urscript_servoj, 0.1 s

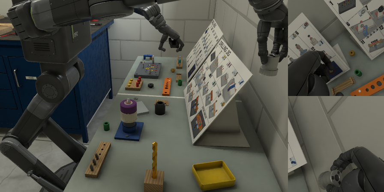R joints 109 28 -106 36 119 -63 -34, 701 -297 1138, 6 -9 -99, 81 58 0, 27, tips 15 25 124, 23 66 125, 6 67 125, -10 43 56, -22 42 51. L joints 79 71 -84 127 51 -68 63, 438 269 969, -1 0 -100, -100 0 1, 33, tips 15 -14 108, 16 -80 109, 6 -44 74, -10 -41 66, -22 -40 60. Torso joints 326. Base. Camera 462 -919 1334, -12 88 -46, 99 13 -1
servoj([1.8999, 0.4922, -1.8491, 0.6221, 2.0723, -1.1005, -0.5939]) # right
rq_move(183) # right
set_thumb([0.015, 0.025, 0.124]) # right
set_index([0.023, 0.066, 0.125]) # right
set_middle([0.006, 0.067, 0.125]) # right
set_ring([-0.010, 0.043, 0.056]) # right
set_little([-0.022, 0.042, 0.051]) # right
servoj([1.3703, 1.2435, -1.4619, 2.2178, 0.8916, -1.1885, 1.0945]) # left
rq_move(169) # left
set_thumb([0.015, -0.014, 0.108]) # left
set_index([0.016, -0.080, 0.109]) # left
set_middle([0.006, -0.044, 0.074]) # left
set_ring([-0.010, -0.041, 0.066]) # left
set_little([-0.022, -0.040, 0.060]) # left
set_torso([0.326])
set_base([0.000, 0.000, 0.0000])

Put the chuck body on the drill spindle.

servoj([1.9119, 0.5046, -1.8537, 0.6513, 2.0668, -1.0950, -0.5785]) # right
rq_move(222) # right
set_thumb([0.016, 0.044, 0.118]) # right
set_index([0.022, 0.057, 0.122]) # right
set_middle([0.006, 0.057, 0.121]) # right
set_little([-0.021, 0.041, 0.052]) # right
servoj([1.3697, 1.2542, -1.4611, 2.2280, 0.8892, -1.1858, 1.0970]) # left
rq_move(168) # left
set_middle([0.006, -0.044, 0.075]) # left
set_ring([-0.010, -0.041, 0.065]) # left
set_little([-0.021, -0.040, 0.060]) # left
set_base([-0.038, 0.019, -0.0017])
